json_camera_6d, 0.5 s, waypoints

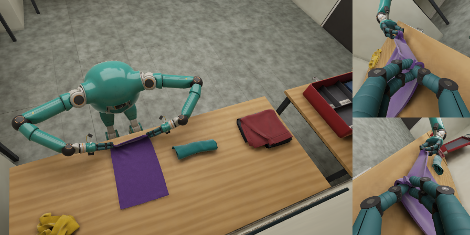R -405 170 1384, 85 -5 52, 52 -3 -86, 0, tips 0 -13 146, 12 4 146, -12 3 148. L -174 110 1445, -91 40 4, 0 -9 100, 0, tips 0 7 144, 12 -5 147, -12 1 144. Base. Camera 2130, 8 -55 -83
{"right": {"position": [-0.405, 0.170, 1.384], "rotation": [-0.060, -0.998, 0.000, 0.517, -0.031, -0.855], "gripper": 0.000, "thumb": [0.000, -0.013, 0.146], "index": [0.012, 0.004, 0.146], "middle": [-0.012, 0.003, 0.148]}, "left": {"position": [-0.174, 0.110, 1.445], "rotation": [-0.404, -0.911, -0.085, -0.002, -0.092, 0.996], "gripper": 0.000, "thumb": [0.000, 0.007, 0.144], "index": [0.012, -0.005, 0.147], "middle": [-0.012, 0.001, 0.144]}, "base": [0.000, 0.000, 0.000]}

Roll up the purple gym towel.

{"right": {"position": [-0.404, 0.174, 1.383], "rotation": [0.124, -0.943, -0.310, 0.501, 0.329, -0.800], "gripper": 0.000, "thumb": [0.000, 0.002, 0.139], "index": [0.012, -0.006, 0.141], "middle": [-0.012, -0.010, 0.141]}, "left": {"position": [-0.173, 0.114, 1.445], "rotation": [-0.368, -0.818, -0.441, -0.155, -0.414, 0.897], "gripper": 0.000, "thumb": [0.000, -0.003, 0.139], "index": [0.012, 0.006, 0.141], "middle": [-0.012, 0.005, 0.142]}, "base": [0.000, 0.000, 0.000]}
